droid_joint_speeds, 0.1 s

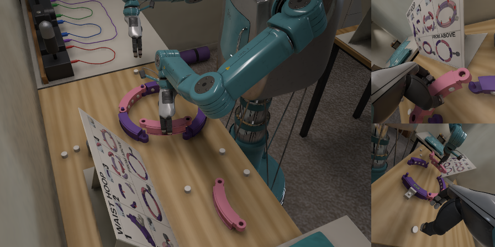R joints 19 44 -11 97 80 -86 -65, 411 -300 126, 0 -1 -100, 17 98 -1, 53, tips 15 13 125, 21 80 125, 4 81 126. L joints 66 18 -95 98 49 -115 161, 398 133 90, 0 -3 -100, -20 -98 3, 27, tips 15 -21 124, 21 -64 125, 4 -63 125. Torso joints 355. Base. Camera 555 922 897, -20 -68 -70, -96 27 0

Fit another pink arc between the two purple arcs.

[-0.01, 0.00, 0.01, -0.01, 0.01, 0.00, -0.02, 0.45, 0.000, 0.000, 0.000, 0.000, 0.000, 0.000, 0.000, 0.000, 0.000, -0.09, -0.06, -0.05, -0.15, -0.09, 0.10, -0.02, 0.87, 0.000, 0.000, 0.000, 0.000, 0.000, 0.000, 0.000, 0.000, 0.000, 0.001, 0.000, 0.000, 0.00]
